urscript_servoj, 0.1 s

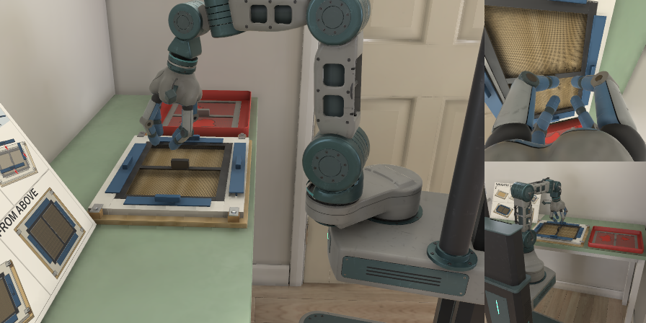R joints -47 55 -4 106 -3 62 27, 545 80 85, 26 -1 -96, 82 -53 23, 38, tips 0 -28 157, 28 0 158, 0 28 158, -28 0 158. Torso joints 428. Base. Camera 130 1011 487, 23 -88 -42, -97 -25 1
servoj([-0.8238, 0.9630, -0.0635, 1.8582, -0.0531, 1.0816, 0.4733])
rq_move(195)
set_thumb([0.000, -0.028, 0.157])
set_index([0.028, 0.000, 0.158])
set_middle([0.000, 0.028, 0.158])
set_ring([-0.028, 0.000, 0.158])
set_torso([0.428])
set_base([0.000, 0.000, 0.0000])

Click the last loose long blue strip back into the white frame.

servoj([-0.8669, 1.0811, -0.2457, 2.0318, -0.0452, 1.1060, 0.3913])
set_thumb([0.000, -0.029, 0.157])
set_base([0.000, 0.000, 0.0002])
